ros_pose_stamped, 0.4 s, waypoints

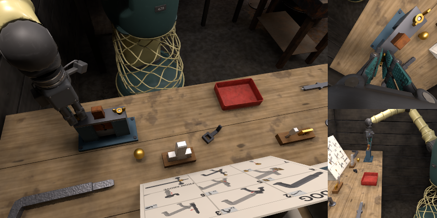R 695 -491 150, 0 0 -100, 98 18 0, 12. Base. Camera 1058 -406 629, -48 25 -84, 43 90 1
pose: {position: {x: 0.6954, y: -0.4909, z: 0.1504}, orientation: {x: -0.638, y: -0.770, z: -0.001, w: 0.000}}
gripper: {position: 0.0118}
base: {forward: 0.0000, left: 0.0000, turn_left: 0.000}

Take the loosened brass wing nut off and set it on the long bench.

pose: {position: {x: 0.6917, y: -0.4929, z: 0.1593}, orientation: {x: -0.684, y: -0.730, z: -0.001, w: 0.001}}
gripper: {position: 0.0000}
